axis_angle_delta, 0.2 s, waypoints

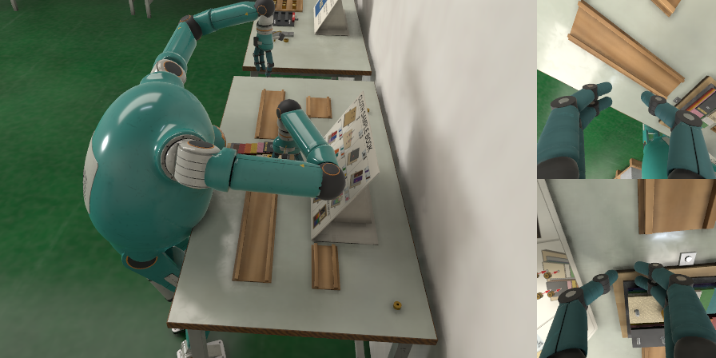R 379 -53 887, 0 1 -100, -91 42 0, 23, tips 0 -21 145, 12 19 147, -12 20 147. L 450 381 1042, -1 0 -100, 13 -99 0, 40, tips 0 29 145, 12 -28 146, -12 -28 146. Base. Camera -59 -1113 1813, 26 72 -64, 94 -33 1

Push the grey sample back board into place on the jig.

right position: 0.5 -0.2 1.8; rotation: 0.01 0.00 -1.00 8.3; gripper: 2.1; thumb: 0.0 0.0 0.0; index: 0.0 0.0 0.0; middle: 0.0 0.0 -0.1
left position: 0.0 0.0 0.0; gripper: 4.0; thumb: 0.0 0.0 0.0; index: 0.0 0.0 0.0; middle: 0.0 0.0 0.0
base: 0.0 0.0 0.0
